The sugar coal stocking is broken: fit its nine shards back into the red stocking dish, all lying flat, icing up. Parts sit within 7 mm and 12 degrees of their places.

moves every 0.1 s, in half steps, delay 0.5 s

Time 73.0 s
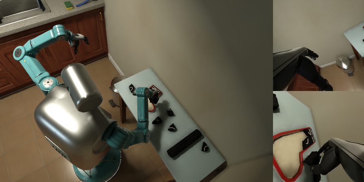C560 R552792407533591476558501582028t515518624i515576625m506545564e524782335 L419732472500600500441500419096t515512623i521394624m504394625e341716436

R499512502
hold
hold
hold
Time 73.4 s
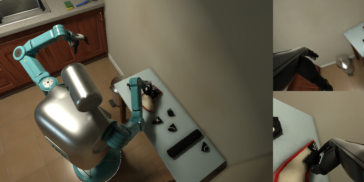C560 R543796424532591475561501580028t515518624i515576625m506545564e516778349 L419732472500600500441500419096t515512623i521394624m504394625e341716436

R501508498
R501514498
R501520498
R500524500
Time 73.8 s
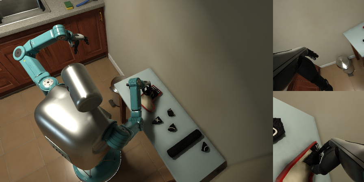C560 R542799425532591475560500580028t515518624i515576625m506545564e516778349 L419732472500600500441500419096t515512623i521394624m504394625e341716436

R500524500
R500522500
R500514500
R500508500t499510499i501490499m500500499
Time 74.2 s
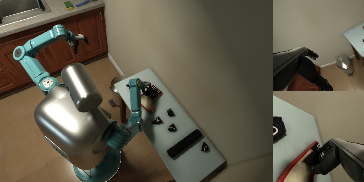C560 R542801425532591475560500580028t515518624i515576625m506545564e515779349 L419732472500600500441500419096t515512623i521394624m504394625e341716436

R500504500t500503500i501497500
Rt500499500i500501500m500500501
Rt501499500i500501500m500500501
Rt501498500i500502500
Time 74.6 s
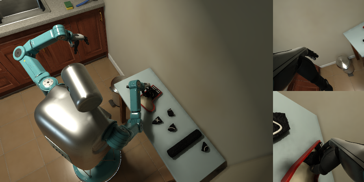C560 R542806425532591475560500580028t515518624i515576625m506545564e515780347 L419732472500600500441500419096t515512623i521394624m504394625e341716436

Rt500498500i500502500
Rt500494500i500506500m500500501
Rt500493500i500507500m500499505
Rm500500506
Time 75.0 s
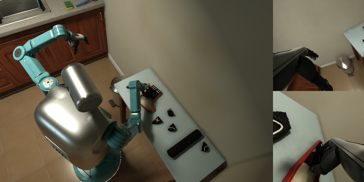C560 R542806425532591475560500580030t515516624i515577626m506545563e514780347 L419732472500600500441500419096t515512623i521394624m504394625e341716436

Rm500500506
Rm500500505
Rm500499504
hold
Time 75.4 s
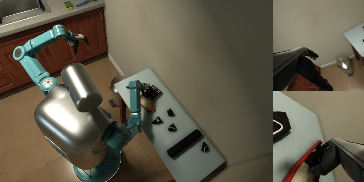C560 R542806425532591475560500580035t515513624i515581626m506545564e514780347 L419732472500600500441500419096t515512623i521394624m504394625e341716436

Rm500500502
hold
hold
R499496498511500489500
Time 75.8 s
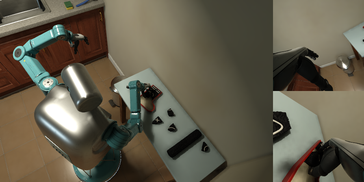C560 R542806425532591475560500580041t515508624i515585626m506544572e514780347 L419732472500600500441500419096t515512623i521394624m504394625e341716436

R497492495524502481500e510516463
R497494495528500481500e520514458
R498496499524500481500
R503500505513500489500
R506502510
R510502515
